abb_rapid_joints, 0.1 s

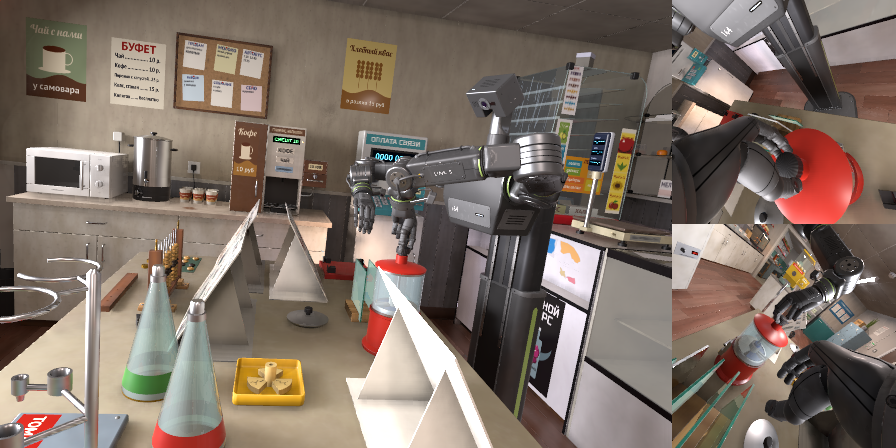R joints 79 59 -85 124 93 -41 -15, 432 -80 273, 8 20 -98, 26 94 21, 30, tips 13 18 104, 18 61 106, 4 60 105, -10 61 102, -23 62 92. L joints 109 42 -114 104 127 -73 -87, 435 142 270, 15 14 -98, 73 66 21, 29, tips 12 -17 105, 20 -58 105, 4 -59 105, -9 -36 47, -18 -35 42. Torso joints 761. Base. Camera 1070 1095 508, -41 -90 -17, -91 40 11
T_ROB_R: MoveAbsJ [79.3,59.4,-84.7,124.1,92.9,-41.1,-15.0], vmax, fine, tool0;
T_ROB_R: g_MoveTo 30.0;
T_ROB_R: Set_thumb [13.1,17.7,104.3];
T_ROB_R: Set_index [17.5,60.7,105.8];
T_ROB_R: Set_middle [3.8,60.1,104.8];
T_ROB_R: Set_ring [-10.4,60.9,102.0];
T_ROB_R: Set_little [-23.4,62.4,91.7];
T_ROB_L: MoveAbsJ [109.0,42.1,-114.3,103.8,127.0,-73.1,-87.5], vmax, fine, tool0;
T_ROB_L: g_MoveTo 28.8;
T_ROB_L: Set_thumb [11.6,-16.6,104.6];
T_ROB_L: Set_index [20.4,-57.6,104.8];
T_ROB_L: Set_middle [4.4,-58.6,104.8];
T_ROB_L: Set_ring [-8.7,-36.1,47.2];
T_ROB_L: Set_little [-18.3,-35.2,42.5];
Set_torso [761.3];
Set_base [0.0,0.0,0.0];

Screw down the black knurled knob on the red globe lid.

T_ROB_R: g_MoveTo 30.1;
T_ROB_R: Set_thumb [13.0,17.3,105.0];
T_ROB_R: Set_index [17.5,60.6,105.8];
T_ROB_R: Set_middle [3.8,60.1,104.7];
T_ROB_R: Set_ring [-10.3,61.1,101.6];
T_ROB_R: Set_little [-23.7,62.4,91.3];
T_ROB_L: MoveAbsJ [109.7,43.3,-114.9,105.3,126.1,-70.1,-81.0], vmax, fine, tool0;
T_ROB_L: g_MoveTo 31.3;
T_ROB_L: Set_thumb [11.7,-16.3,104.4];
T_ROB_L: Set_index [20.3,-60.0,104.8];
T_ROB_L: Set_middle [4.5,-59.8,104.6];
T_ROB_L: Set_ring [-9.0,-35.4,47.2];
T_ROB_L: Set_little [-17.8,-34.8,42.8];
Set_base [0.1,0.1,0.0];
